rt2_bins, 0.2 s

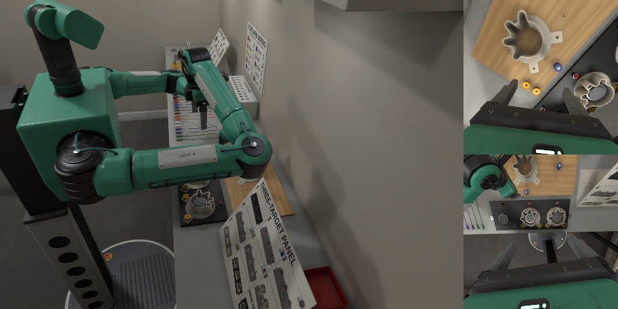R 423 30 368, 0 0 -100, 0 -100 0, 110. L 593 132 104, 1 0 -100, -95 -31 -1, 95. Base. Camera 215 -825 900, 29 73 -62, 94 -34 3

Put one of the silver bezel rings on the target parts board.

0 128 128 128 128 128 128 0 115 140 127 129 129 71 42 128 128 128
